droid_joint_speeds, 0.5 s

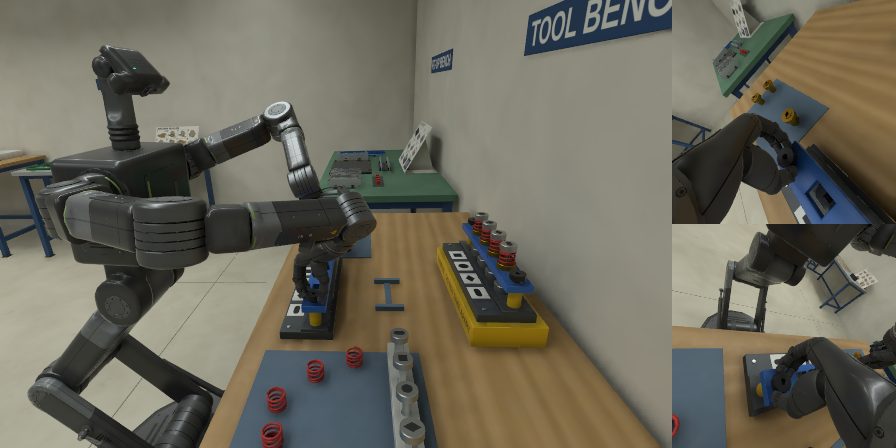R joints 98 33 -102 72 132 -92 -106, 470 -166 942, 0 0 -100, -79 61 0, 24, tips 14 27 124, 24 65 125, 6 66 124, -10 42 56, -22 42 51. L joints 115 19 -122 101 88 -96 150, 467 157 941, 0 0 -100, -27 -96 0, 24, tips 15 -27 124, 24 -67 125, 6 -66 124, -10 -41 57, -22 -41 51. Torso joints 280. Base. Camera 591 -854 1359, -9 93 -35, 100 8 -4

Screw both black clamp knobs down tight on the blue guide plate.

[0.20, 0.52, -0.22, 0.74, -0.23, 1.19, 1.59, 0.91, 0.000, 0.000, 0.000, 0.000, 0.000, 0.000, 0.000, 0.000, 0.000, 0.000, 0.000, 0.000, 0.000, 0.000, 0.000, 0.17, 0.47, -0.16, 0.56, -0.80, 0.77, -1.19, 0.90, 0.000, 0.000, 0.000, 0.000, 0.000, 0.000, 0.000, 0.000, 0.000, 0.001, -0.003, -0.002, 0.000, 0.000, 0.000, -0.001, 0.000, 0.000, 0.000]
